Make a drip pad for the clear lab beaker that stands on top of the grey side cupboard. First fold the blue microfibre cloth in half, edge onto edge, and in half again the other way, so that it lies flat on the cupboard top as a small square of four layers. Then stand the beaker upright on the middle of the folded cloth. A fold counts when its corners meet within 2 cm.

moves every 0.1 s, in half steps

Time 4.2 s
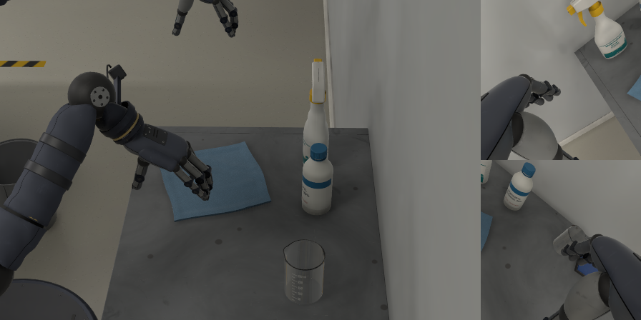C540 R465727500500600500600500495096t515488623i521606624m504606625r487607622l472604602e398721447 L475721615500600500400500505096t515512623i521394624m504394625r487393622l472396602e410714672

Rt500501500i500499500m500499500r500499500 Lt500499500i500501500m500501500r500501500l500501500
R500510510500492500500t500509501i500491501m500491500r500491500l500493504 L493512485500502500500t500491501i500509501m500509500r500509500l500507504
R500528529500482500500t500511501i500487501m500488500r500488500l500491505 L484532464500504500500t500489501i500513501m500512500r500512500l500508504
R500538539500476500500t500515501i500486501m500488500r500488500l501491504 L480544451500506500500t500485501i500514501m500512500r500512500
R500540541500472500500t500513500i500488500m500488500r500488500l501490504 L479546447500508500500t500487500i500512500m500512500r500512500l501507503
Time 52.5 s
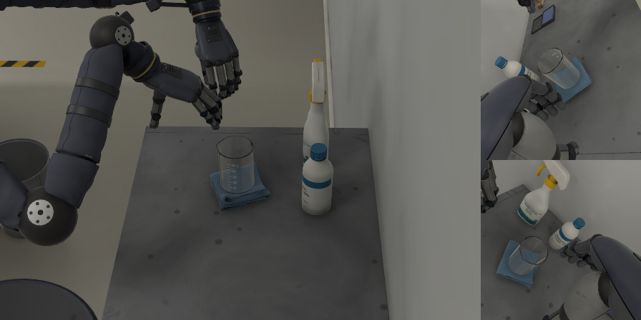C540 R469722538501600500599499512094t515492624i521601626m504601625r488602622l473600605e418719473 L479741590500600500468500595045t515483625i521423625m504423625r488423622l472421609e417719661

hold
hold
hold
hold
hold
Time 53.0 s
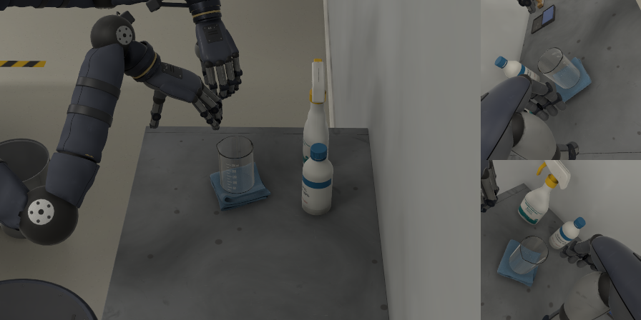C540 R469722538500600500599500512094t515492624i521601626m504601625r488602622l473600605e418719473 L479741591500600500468500595045t515483625i521423625m504423625r488423622l472421609e417719661

hold
hold
hold
hold
hold
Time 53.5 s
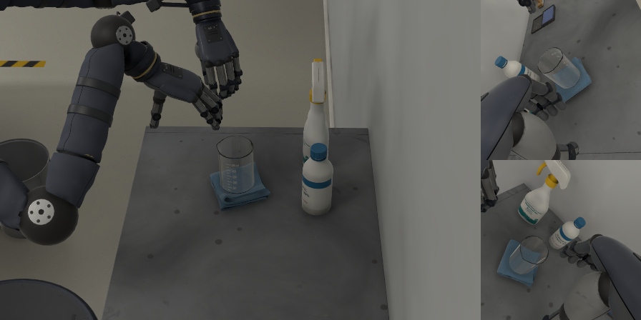C540 R469722538500600500599500512094t515492624i521601626m504601625r488602622l473600605e418719474 L479741591500600500468500595045t515483625i521423625m504423625r488423622l472421609e417719661

hold
hold
hold
hold
hold
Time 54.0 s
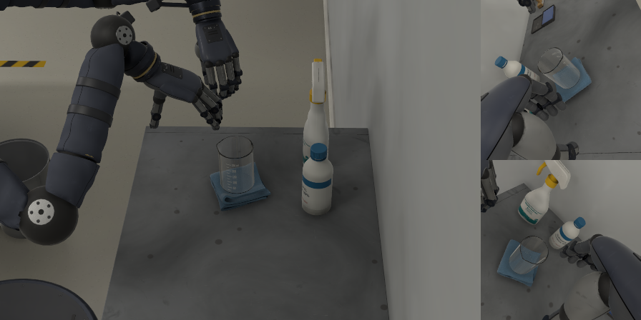C540 R469722538500600500599500512094t515492624i521601626m504601625r488602622l473600605e418719474 L479741591500600500468500595045t515483625i521423625m504423625r488423622l472421609e417719661

done
